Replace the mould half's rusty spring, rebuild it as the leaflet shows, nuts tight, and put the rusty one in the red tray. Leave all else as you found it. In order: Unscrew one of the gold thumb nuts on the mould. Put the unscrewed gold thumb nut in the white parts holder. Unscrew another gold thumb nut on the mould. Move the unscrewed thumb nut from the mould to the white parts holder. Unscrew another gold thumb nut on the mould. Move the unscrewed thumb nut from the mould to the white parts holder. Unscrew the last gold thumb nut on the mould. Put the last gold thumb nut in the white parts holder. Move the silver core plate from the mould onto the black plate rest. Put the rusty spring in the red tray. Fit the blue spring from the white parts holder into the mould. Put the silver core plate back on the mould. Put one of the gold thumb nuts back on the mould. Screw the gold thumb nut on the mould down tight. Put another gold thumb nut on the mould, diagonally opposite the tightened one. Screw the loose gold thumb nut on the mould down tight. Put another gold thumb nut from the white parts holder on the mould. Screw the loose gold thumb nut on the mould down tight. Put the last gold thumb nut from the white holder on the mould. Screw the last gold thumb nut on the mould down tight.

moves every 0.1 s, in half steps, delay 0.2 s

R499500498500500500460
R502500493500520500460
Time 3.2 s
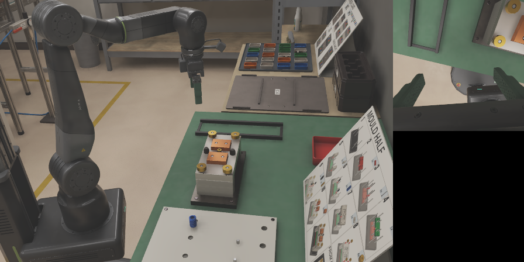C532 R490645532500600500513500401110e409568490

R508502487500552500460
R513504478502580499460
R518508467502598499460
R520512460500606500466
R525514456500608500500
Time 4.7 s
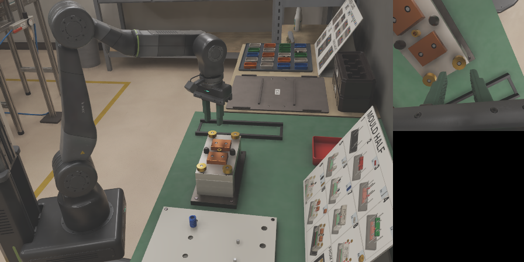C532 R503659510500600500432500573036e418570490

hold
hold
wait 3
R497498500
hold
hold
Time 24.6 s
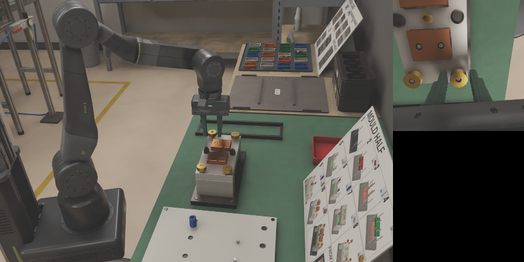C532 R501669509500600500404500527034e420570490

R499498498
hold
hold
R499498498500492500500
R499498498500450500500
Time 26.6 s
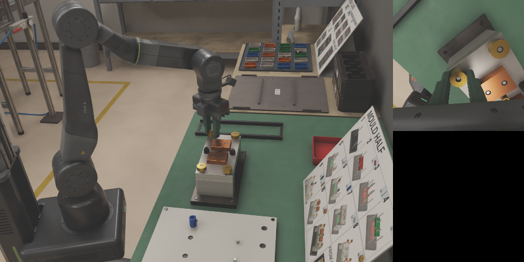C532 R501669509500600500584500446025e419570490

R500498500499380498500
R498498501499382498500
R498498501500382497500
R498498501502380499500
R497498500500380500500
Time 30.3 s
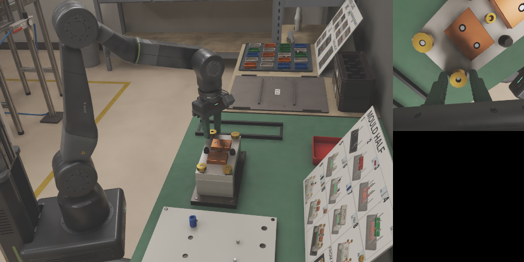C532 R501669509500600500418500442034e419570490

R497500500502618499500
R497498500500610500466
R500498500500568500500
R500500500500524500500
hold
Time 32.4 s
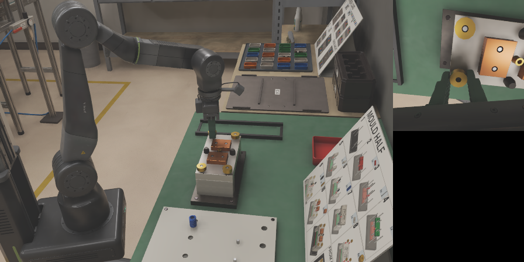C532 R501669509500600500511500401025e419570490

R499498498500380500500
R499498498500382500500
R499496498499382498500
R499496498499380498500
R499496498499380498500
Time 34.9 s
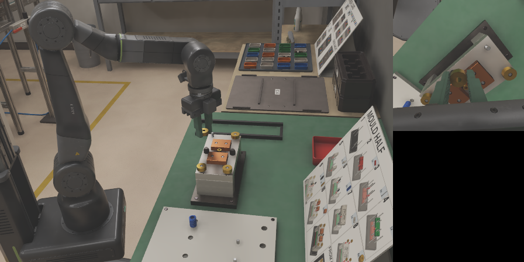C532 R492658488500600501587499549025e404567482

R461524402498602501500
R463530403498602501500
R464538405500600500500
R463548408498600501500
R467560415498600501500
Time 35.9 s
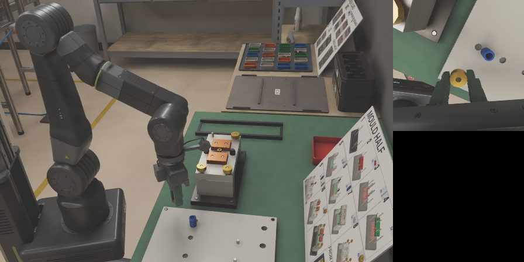C532 R474681443500600501517501401025e410568477

R500526500499542498500
R500518500500514500510
R498508501
hold
hold
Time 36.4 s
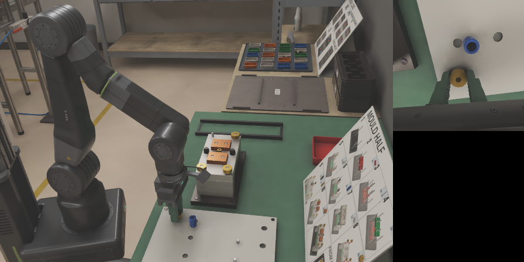C532 R474690442500600500473500404025e415569475

hold
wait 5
R501500502
hold
hold
hold
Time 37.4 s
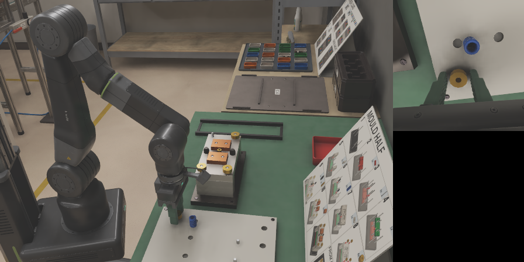C532 R474690442500600500474500403035e415569475

R498478501499520498500
R500454503500540500500
R502434509500554500500
R510426517500560500500
R525420536500564500500
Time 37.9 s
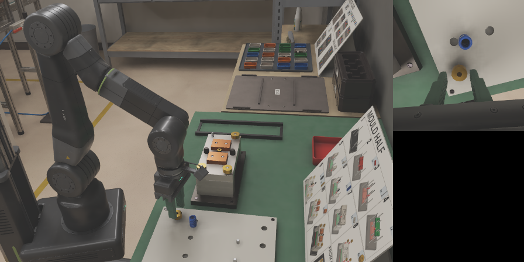C532 R474684443500600500455500411035e411568476

R539422558501566502500
R549436573501566502500
R555450581502564499500
R559462586502564499500
R561470589502566499500
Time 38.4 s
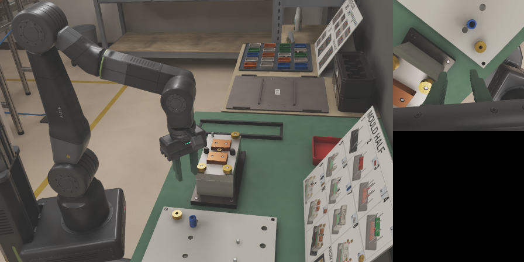C532 R486663459500600500409500458035e403567480

R564480592503566500500
R564488592503564500500
R564494592500564500500
R565498594502566499500
R564506592502566499500
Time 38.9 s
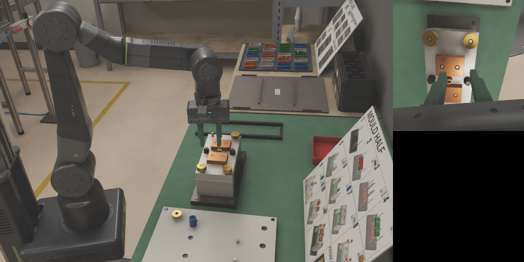C532 R503657483500600499402500518035e415569484

R561516589502564499500
R551528575502564499500
R538536554502564499500
R520540527502558499500
R504540509502546499500
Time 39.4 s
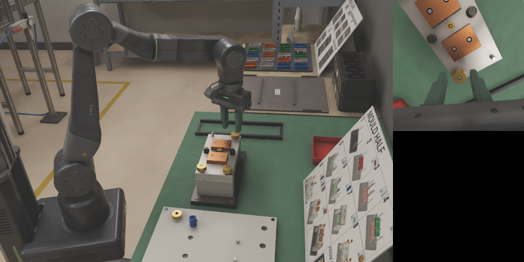C532 R518662504500600499430500572035e431573492

R498530501502526499500
R499520498502510499464
R499510498500502500500
hold
hold
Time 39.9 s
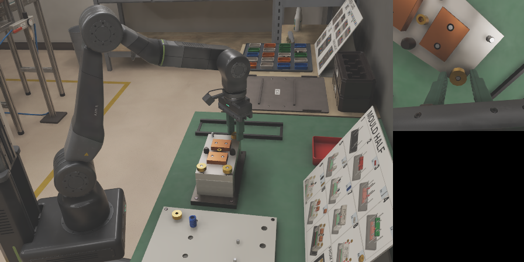C532 R519670505500600500448500586035e434574493

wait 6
R496498498
hold
hold
R496498498500450500500
R496498498500400500500
R496498498500382500500
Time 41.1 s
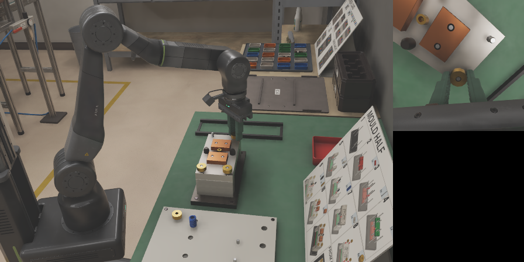C532 R519670505500600500444500583025e434574493

R496498498500380500500
R496498498500380500500
R498498497499380498500
R498498497499380498500
R498498497499380498500
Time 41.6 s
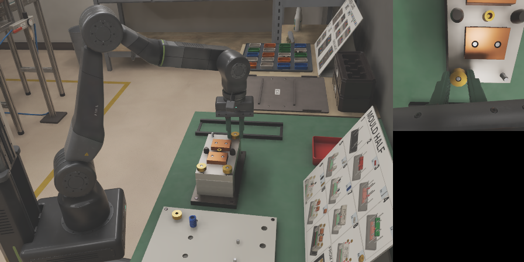C532 R519670505500600500400500499025e434574493

R499498498499380498500
R499498498499380498500
R499498498499380498500
R499498498499380498500
R499498498500382500500
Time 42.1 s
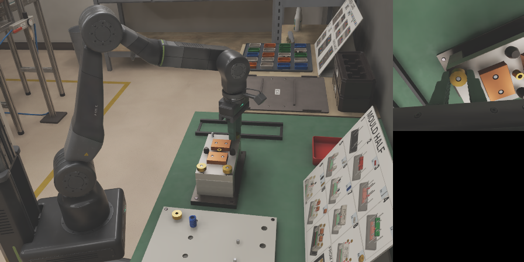C532 R518670505500600500469500405025e434574493

R499498498500382500500
R500498500499380498500
R500498500499380498500
R500498500499382498500
R498498501499382498500
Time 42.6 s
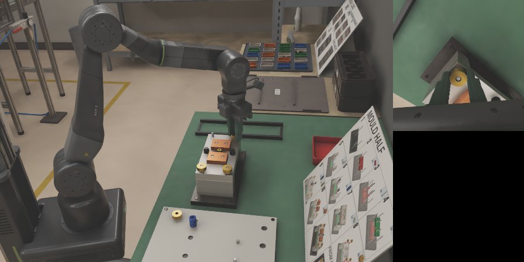C532 R518670505500600500572500431025e434574493

R498498501499380498500
R498498501499380498500
R498498501499382498500
R497498500500382500500
R496498501500380500500
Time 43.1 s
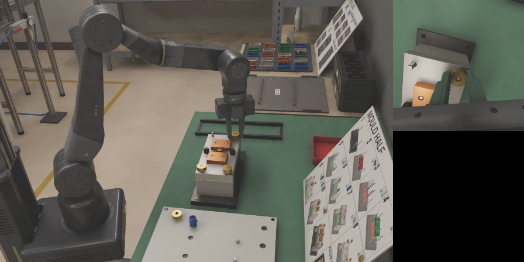C532 R519670505500600500597500524025e434575493

R496498501500380500500
R496498501500382500500
R496498501500390500510
R496498501500430500509
hold
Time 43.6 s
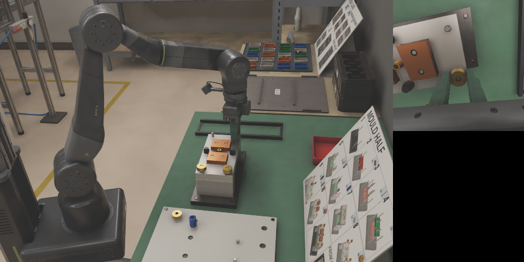C532 R519670505500600500510500599025e434574493

R496500498500496500500
hold
hold
R498498501500510500500
R498498501502550499500
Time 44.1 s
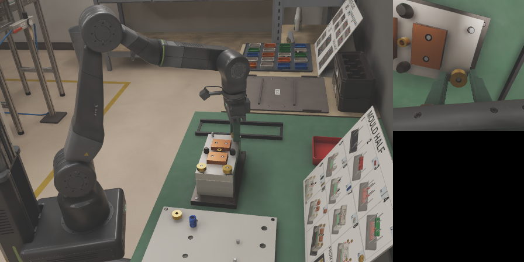C532 R518670505500600500489500599034e434574493

R497498500502594499500
R498498497500616500500
R499498498500620500500
R498500501500618500500
R497500500501618502500
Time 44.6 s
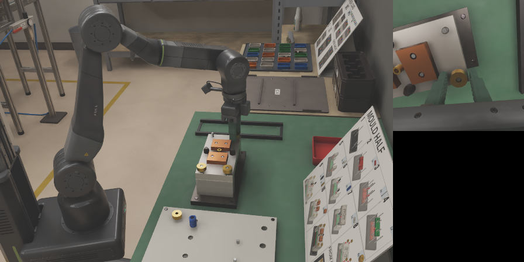C532 R518670505500600500547500589034e434574493

R497498500501620502500
R499498498500620500500
R499498498500618500500
R497498500500618500500
R497498500500618500500
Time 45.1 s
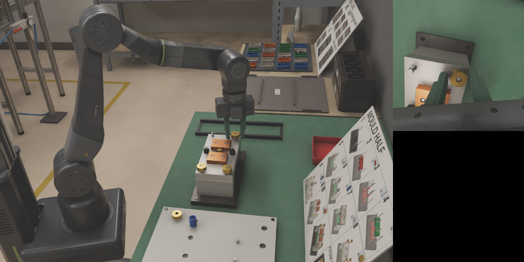C532 R518670505500600500600500496034e434574493

R497500500500618500500
R499500498502620499500
R500500500502620499500
R497498500500618500500
R497498500501618502500
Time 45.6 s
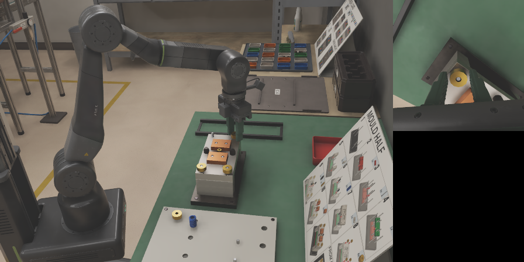C532 R518670505501600500529500404034e434574493

R497498500501618502500
R499498498500620500500
R500498500500620500500
R497500500502610499466
R497500500502568499500
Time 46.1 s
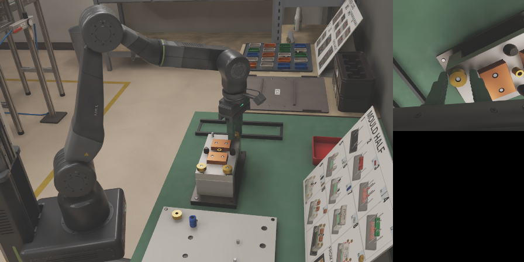C532 R518670505500600500427500432034e434575493

R497498500500524500500
hold
hold
hold
R499498498500492500500
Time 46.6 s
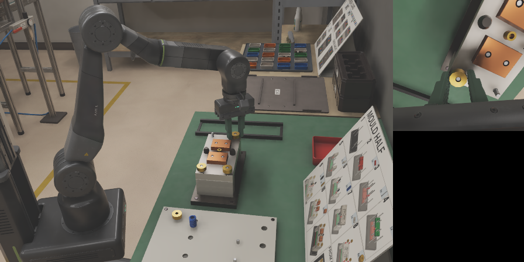C532 R518670505500600500405500468026e434574493

R499498498500450500500
R499498498500406500500
R499498498500386500500
R499498498499382498500
R499498498499380498500
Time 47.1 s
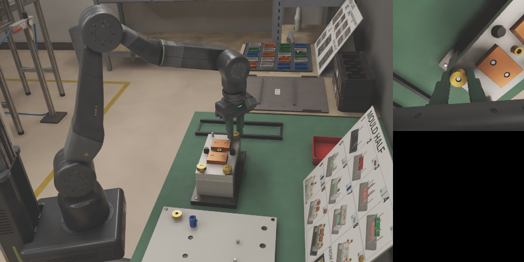C532 R518670505500600500431500428026e434574493

R499498498500380500500
R499498498500382500500
R497498500499382498500
R497498500499380498500
R497498500499380498500
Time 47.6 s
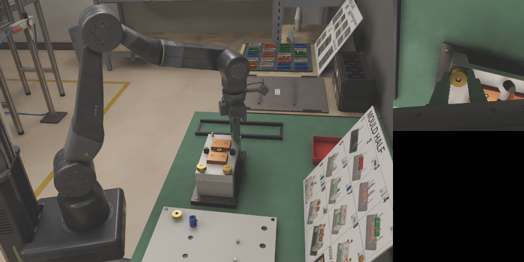C532 R518670505500600500524500403026e434574493

R497498500499382498500
R497498500499382498500
R497498500499380498500
R497498500499380498500
R497498500499382498500
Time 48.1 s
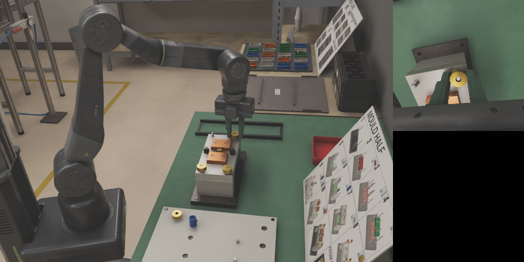C532 R518670505500600500598500479026e434574493

R497498500499382498500
R497498500499380498500
R497498500500380500500
R497498500500382500500
R497498500500390500510
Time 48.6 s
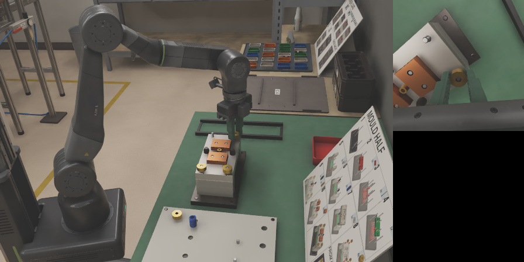C532 R519669505500600500561500579026e434574493

R497498500500430500508
R497498500500474500500
hold
hold
hold
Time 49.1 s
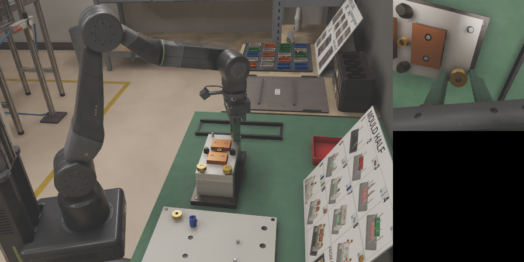C532 R518669505500600500489500599036e434574493

hold
hold
R497500500500550500500
R497500500500600500500
R499498498500618500500
R499498498500618500500
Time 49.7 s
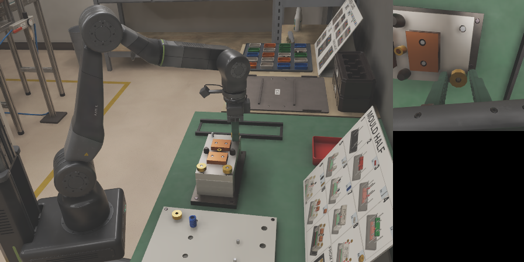C532 R518670505500600500515500599034e434574493

R499498498502618499500
R497500500500620500500
R497498500500620500500
R498498501500618500500
R497498500500618500500
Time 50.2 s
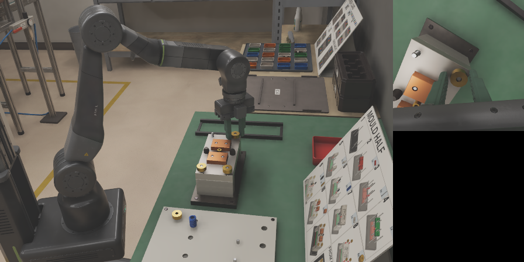C532 R518670505500600500598500519034e434574493

R499500498500618500500
R499500498500620500500
R497498500500620500500
R497498500502618499500
R499498498502618499500
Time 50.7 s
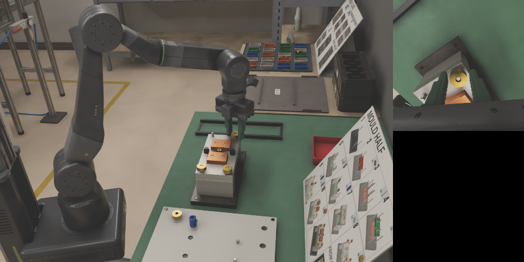C532 R518670505500600500568500427034e434574493

R499498498501620502500
R497500500501620502500
R497500500500618500500
R497498500500618500500
R500498500500618500500
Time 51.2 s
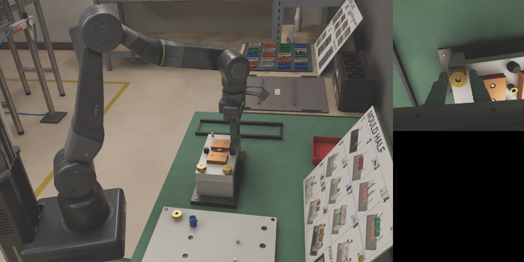C532 R518670505500600500463500407034e434574493

R500498500500618500500
R497498500502620499500
R497498500502620499500
R499498498500618500500
R499500498500610500466
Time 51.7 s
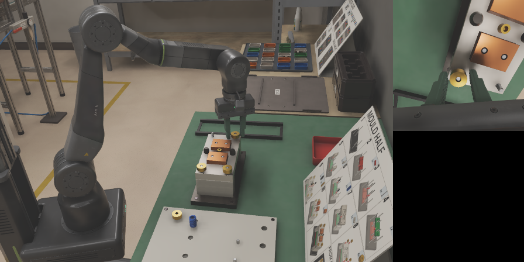C532 R518669505500600500400500493034e434574493

R497500500500570500500
hold
hold
hold
hold
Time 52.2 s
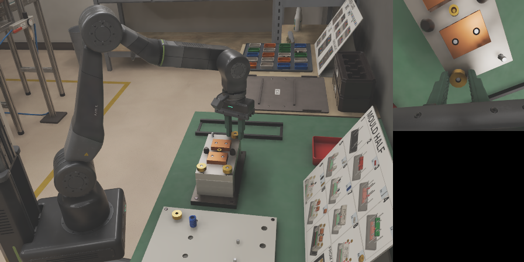C532 R518670505500600500416500554026e434574493

R497498500500492500500
R497498500500450500500
R497498500500406500500
R497498500500386500500
R497498500500382500500
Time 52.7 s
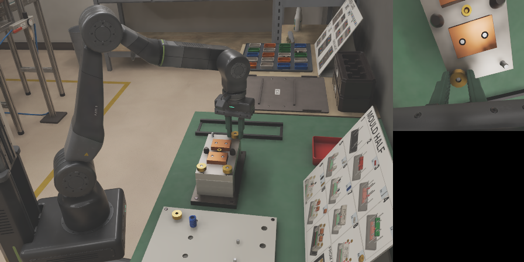C532 R518670505500600500402500520025e434574493

R497498500500380500500
R497498500500380500500
R497498500500382500500
R497498500500382500500
R497498500500382500500
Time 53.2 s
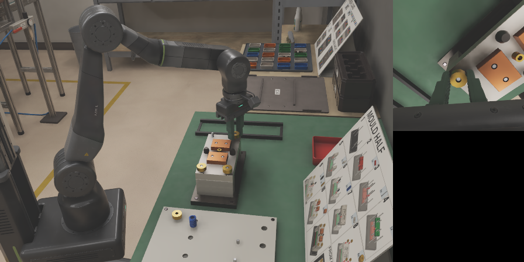C532 R519669505500600500439500421025e434574493

R497498500499380498500
R497498500499380498500
R497498500500382500500
R497498500500382500500
R497498500500380500500
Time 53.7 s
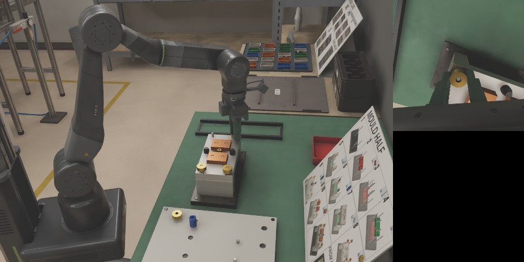C532 R519669505500600500535500406025e434574493

R497498500500380500500
R497498500499382498500
R497498500499382498500
R497498500499380498500
R497498500500380500500
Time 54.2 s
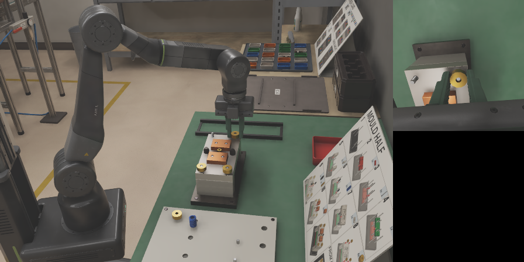C532 R519669505500600500600500491025e434574493

R499498498500382500500
R499498498499382498500
R499498498500380500500
R499498498500380500500
R499498498502390499510
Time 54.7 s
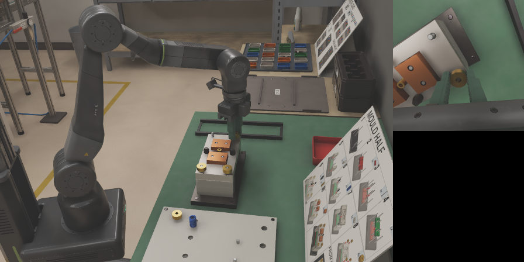C532 R518669505500600500541500591025e434574493

R497498500502432499509
R497498500499476498500
R497498500500496500500
hold
hold
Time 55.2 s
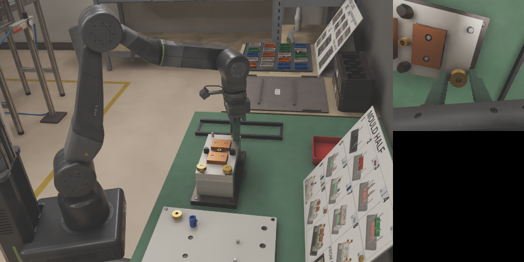C532 R518669505500600500489500599034e434574493

hold
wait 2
R499498498500550500500
R499498498500600500500
R500500500500616500500
R498500501500618500500
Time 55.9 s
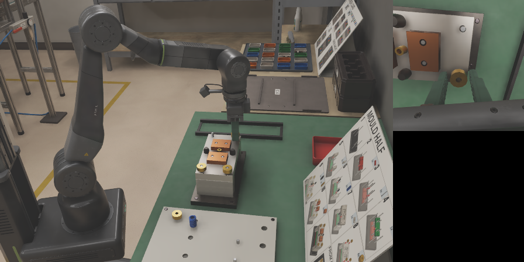C532 R518669505500600500526500597034e434574493

R497498500500618500500
R497498500500618500500
R499498498500620500500
R499500498500620500500
R499498498500618500500
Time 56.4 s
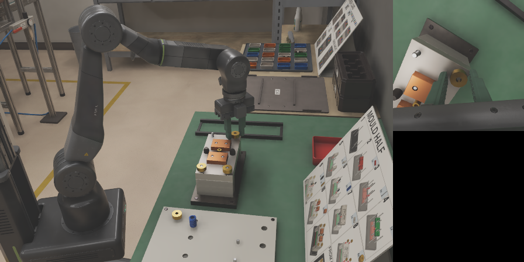C532 R518669505500600500595500530034e434574493

R497498500500618500500
R497498500500620500500
R497500500500620500500
R499500498500618500500
R499498498502618499500
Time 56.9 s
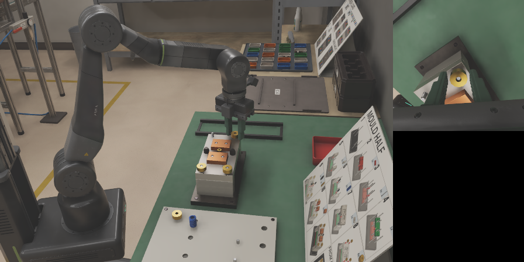C532 R518669505500600500568500427034e434574493

R497498500502618499500
R497498500500618500500
R498500501501620502500
R500500500503620500500
R499498498500618500500
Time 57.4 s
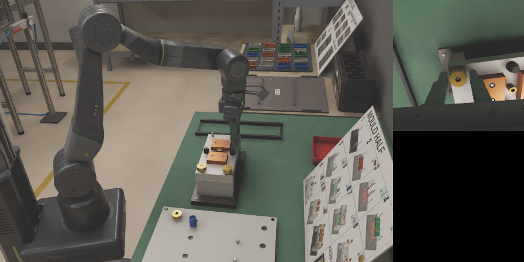C532 R518669505500600500464500407034e434574493

R497498500500618500500
R497498500500620500500
R499498498500620500500
R499498498500618500500
R497500500500610500466
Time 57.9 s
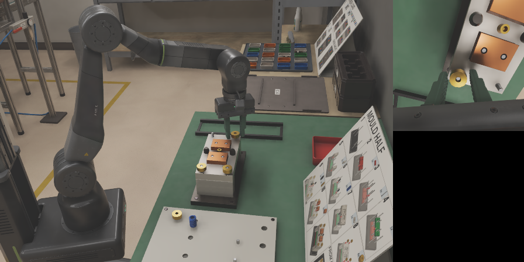C532 R518669505500600500400500493034e434574493

R497498500502568499500
R497498500502524499500
hold
R497498500500492500500
R497498500499450498500
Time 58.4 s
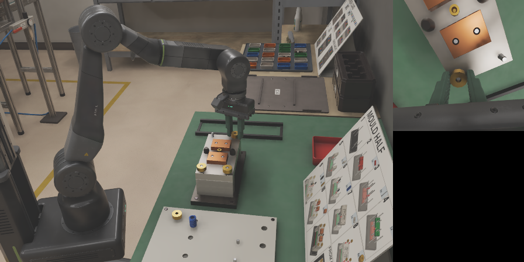C532 R518669505500600500416500554025e434574493

R497498500499406498500
R497498500500384500500
R497498500500380500500
R497498500499382498500
R497498500499382498500
